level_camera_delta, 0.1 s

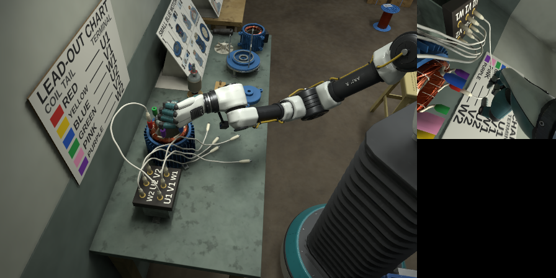R -149 665 662, -92 12 38, -39 -5 -92, 13, tips 17 27 107, 17 67 108, 6 44 74, -10 40 66, -21 39 60. Base. Camera 911, 0 77 64, 100 0 0

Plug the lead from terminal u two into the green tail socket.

R502501500500499499501t500500500i500500500m500500500r500500499l500500500 B500500500
